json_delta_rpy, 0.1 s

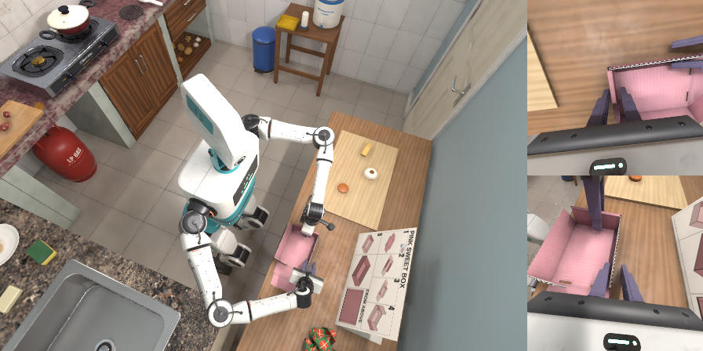R 498 -109 23, -3 67 -74, 100 4 0, 26. L 431 26 22, 0 -1 -100, 2 -100 1, 26. Base. Camera 424 -457 1356, -20 44 -87, 91 42 0

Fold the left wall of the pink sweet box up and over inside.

{"right": {"position": {"x": 0.4, "y": -8.4, "z": 14.7}, "rotation": {"roll": -0.2, "pitch": 0.7, "yaw": -0.9}}, "left": {"position": {"x": 0.1, "y": 0.3, "z": 18.1}, "rotation": {"roll": 0.1, "pitch": -0.5, "yaw": -1.0}}}
